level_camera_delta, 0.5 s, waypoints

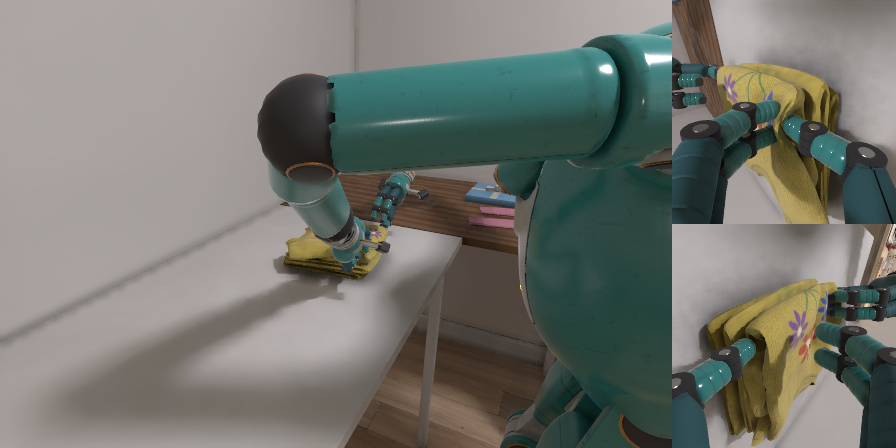R 107 367 923, -42 57 -71, -14 -81 -57, 47, tips 0 -32 145, 12 32 146, -12 32 146. L 45 378 786, 23 61 76, -35 78 -52, 1, tips 0 8 143, 12 -10 145, -12 -10 145. Base. Camera 1229, 0 37 93, 100 1 0

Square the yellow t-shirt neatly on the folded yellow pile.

R499513503504500498473t500518497i500483498m500483498 L500500500500500500499t500483491i500515493m500515494 B500500500
